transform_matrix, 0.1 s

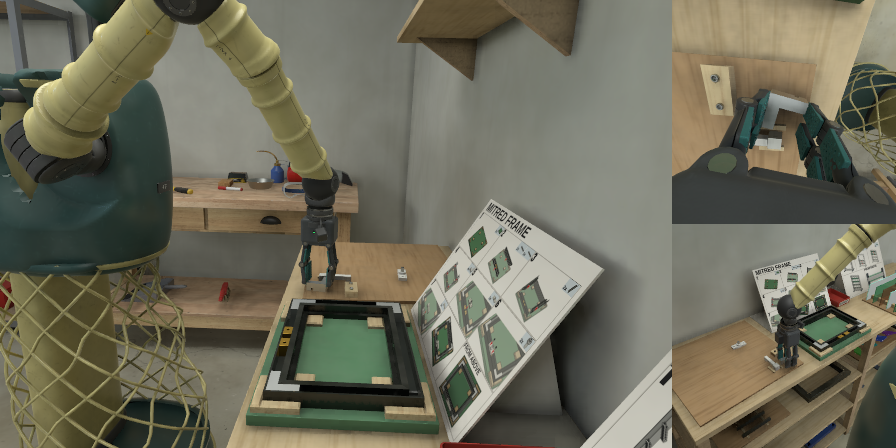R 640 -88 903, 0 0 -100, -100 7 0, 47. Camera 814 -1078 1294, -13 96 -25, 99 14 3
matrix: -0.073 -0.997 -0.002 0.640 -0.997 0.073 -0.002 -0.088 0.002 0.002 -1.000 0.903; gripper: 0.047

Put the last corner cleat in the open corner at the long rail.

matrix: -0.073 -0.997 -0.001 0.643 -0.997 0.073 -0.002 -0.093 0.002 0.001 -1.000 0.925; gripper: 0.037
